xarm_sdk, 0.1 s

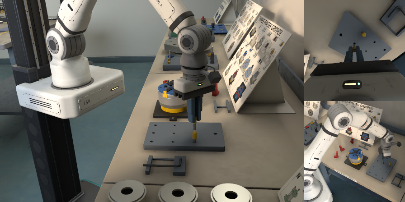R 609 -42 69, 0 0 -100, -39 -92 0, 11. Base. Camera 981 -771 468, -53 75 -39, 83 56 -5
arm.set_servo_cartesian([609.3, -42.0, 69.1, -179.9, -0.1, -22.9])
arm.set_gripper_position(81)
base.move(0.0, 0.0, 0.0)

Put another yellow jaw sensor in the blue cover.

arm.set_servo_cartesian([595.9, -33.1, 112.6, -180.0, -0.1, -22.9])
arm.set_gripper_position(0)
